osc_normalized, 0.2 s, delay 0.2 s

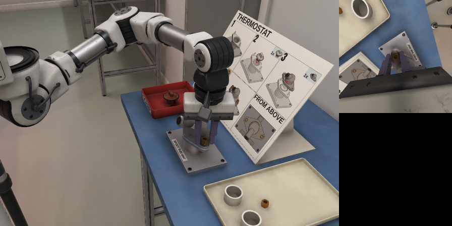R 601 -249 84, 0 1 -100, -86 51 1, 23. Camera 231 -688 568, 42 69 -58, 86 -52 0

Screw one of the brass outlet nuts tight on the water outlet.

[0.000, 0.001, -0.002, 0.003, -0.001, 0.638, 0.57]
